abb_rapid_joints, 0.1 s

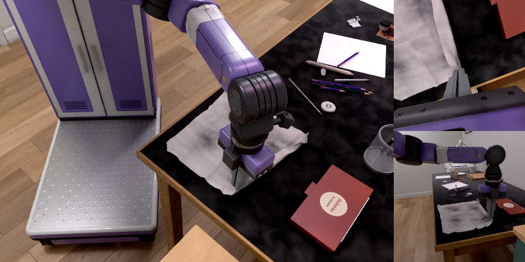R joints 72 -69 -89 87 -69 -88 76, 543 500 805, 0 0 -100, 83 56 0, 2. Torso joints 408. Camera 920 382 1436, -64 4 -77, 5 100 1
MoveAbsJ [72.3,-69.3,-88.9,87.5,-69.4,-88.1,75.5], vmax, fine, tool0;
g_MoveTo 1.9;
Set_torso [408.0];

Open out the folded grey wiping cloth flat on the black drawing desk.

MoveAbsJ [76.0,-69.6,-89.2,82.2,-70.0,-86.6,80.6], vmax, fine, tool0;
g_MoveTo 3.0;
